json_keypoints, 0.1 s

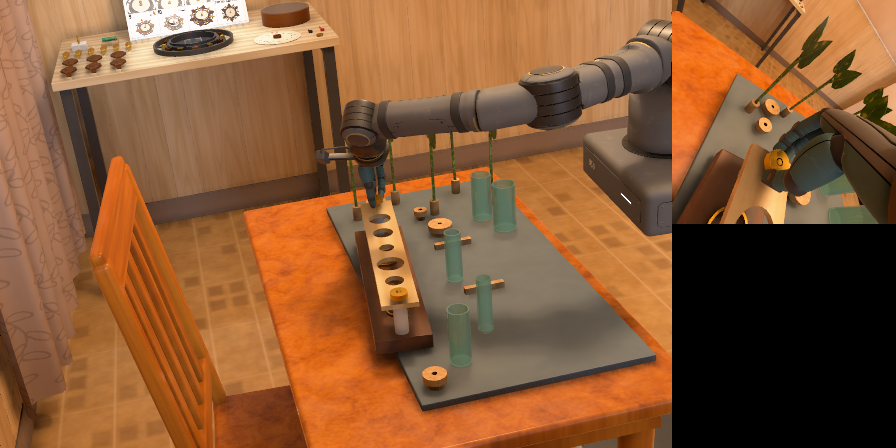R 565 -122 114, 0 0 -100, -32 -95 0, 21, tips 13 22 104, 18 55 105, 3 56 105. Base. Camera 752 1483 845, -6 -90 -43, -99 12 -11
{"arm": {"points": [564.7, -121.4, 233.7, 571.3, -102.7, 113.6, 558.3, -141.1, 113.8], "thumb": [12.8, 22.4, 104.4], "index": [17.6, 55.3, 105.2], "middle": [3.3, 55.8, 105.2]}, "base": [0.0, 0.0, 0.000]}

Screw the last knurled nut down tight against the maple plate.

{"arm": {"points": [564.7, -120.2, 234.0, 569.0, -107.9, 114.0, 560.2, -132.2, 114.0], "thumb": [13.8, 30.3, 102.6], "index": [17.0, 48.6, 103.3], "middle": [3.6, 52.1, 104.0]}, "base": [0.2, 0.1, 0.000]}
